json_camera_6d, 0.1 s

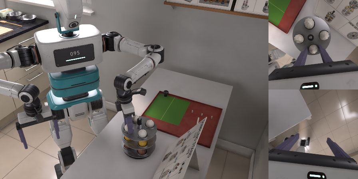R -417 230 1107, -2 83 56, -89 24 -38, 128. L -26 180 1181, 9 81 58, 28 54 -79, 51. Base. Camera 1758, 2 -83 -56
{"right": {"position": [-0.417, 0.230, 1.107], "rotation": [0.447, 0.510, -0.735, -0.894, 0.239, -0.378], "gripper": 0.128}, "left": {"position": [-0.026, 0.180, 1.181], "rotation": [0.955, -0.234, 0.183, 0.285, 0.542, -0.790], "gripper": 0.051}, "base": [0.000, 0.000, 0.000]}

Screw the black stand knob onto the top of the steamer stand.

{"right": {"position": [-0.417, 0.230, 1.107], "rotation": [0.447, 0.510, -0.735, -0.894, 0.239, -0.378], "gripper": 0.128}, "left": {"position": [-0.026, 0.178, 1.179], "rotation": [0.955, -0.234, 0.183, 0.285, 0.543, -0.790], "gripper": 0.051}, "base": [0.000, 0.000, 0.000]}
